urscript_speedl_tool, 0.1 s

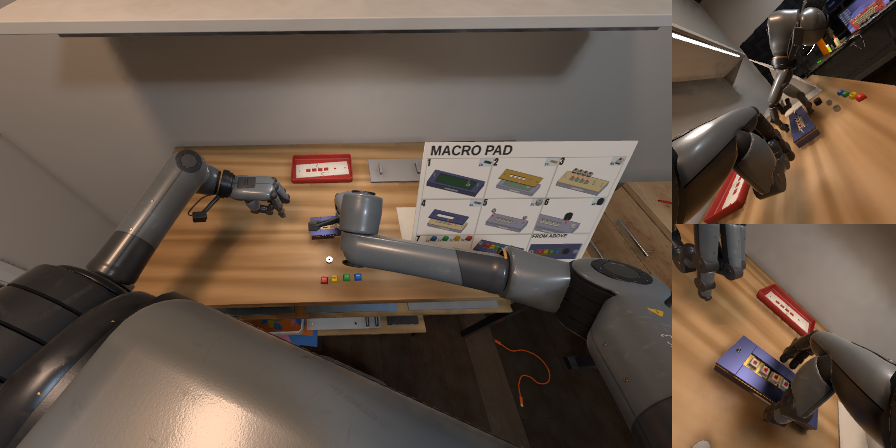R 21 565 384, 1 100 2, -8 -2 100, 69, tips 16 4 124, 27 89 125, 6 90 125, -13 40 67. L -142 540 402, 41 91 4, -91 41 -10, 0, tips 23 -44 80, 23 -47 124, 6 -44 75, -13 -40 67. Head 22 56. Camera 595, 0 83 56, 100 0 0

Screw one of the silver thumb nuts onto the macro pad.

speedl(in_tool([-0.009, -0.019, -0.061, 0.00, 0.00, 0.00]), a=5) # right
rq_move(75) # right
set_thumb([-0.001, 0.012, 0.000]) # right
set_index([-0.002, -0.011, 0.000]) # right
set_middle([0.000, -0.012, 0.000]) # right
set_ring([0.000, 0.000, 0.000]) # right
speedl(in_tool([0.000, 0.000, 0.000, 0.00, 0.00, 0.00]), a=5) # left
rq_move(255) # left
set_thumb([0.000, 0.000, 0.000]) # left
set_index([0.000, 0.000, 0.000]) # left
set_middle([0.000, 0.000, 0.000]) # left
set_ring([0.000, 0.000, 0.000]) # left
set_head([0.00, 0.00])
